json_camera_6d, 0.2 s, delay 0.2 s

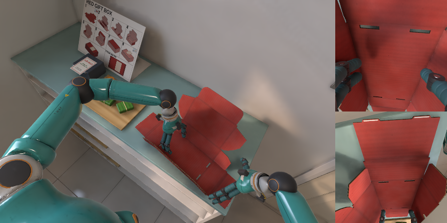R 226 258 761, -40 22 89, -68 58 -45, 126, tips 0 -102 126, 12 102 129, -12 102 128. L 37 135 862, 17 77 62, 67 -55 50, 88, tips 0 53 145, 12 -52 147, -12 -52 147. Base. Camera 1645, 7 -56 -82
{"right": {"position": [0.226, 0.258, 0.761], "rotation": [0.613, 0.786, 0.079, -0.681, 0.576, -0.451], "gripper": 0.126, "thumb": [0.000, -0.102, 0.126], "index": [0.012, 0.102, 0.129], "middle": [-0.012, 0.102, 0.128]}, "left": {"position": [0.037, 0.135, 0.862], "rotation": [-0.722, -0.328, 0.609, 0.671, -0.548, 0.500], "gripper": 0.088, "thumb": [0.000, 0.053, 0.145], "index": [0.012, -0.052, 0.147], "middle": [-0.012, -0.052, 0.147]}, "base": [0.000, 0.000, 0.000]}

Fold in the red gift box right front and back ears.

{"right": {"position": [0.226, 0.259, 0.762], "rotation": [0.612, 0.787, 0.079, -0.681, 0.576, -0.452], "gripper": 0.126, "thumb": [0.000, -0.103, 0.125], "index": [0.012, 0.103, 0.128], "middle": [-0.012, 0.102, 0.129]}, "left": {"position": [0.037, 0.140, 0.869], "rotation": [-0.717, -0.335, 0.612, 0.675, -0.550, 0.491], "gripper": 0.088, "thumb": [0.000, 0.053, 0.145], "index": [0.012, -0.052, 0.147], "middle": [-0.012, -0.053, 0.147]}, "base": [0.000, 0.000, 0.000]}
